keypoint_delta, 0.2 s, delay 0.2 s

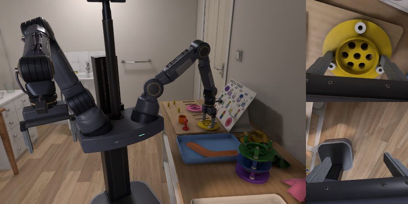R -308 311 525, 0 100 0, -87 0 -50, 110. L 366 610 1249, 0 100 0, 27 0 -96, 100. Base. Camera 1410, -1 34 94, 100 3 0

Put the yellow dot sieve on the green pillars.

R500500500500500500500500500 L500501500488499538510499461 B500500500
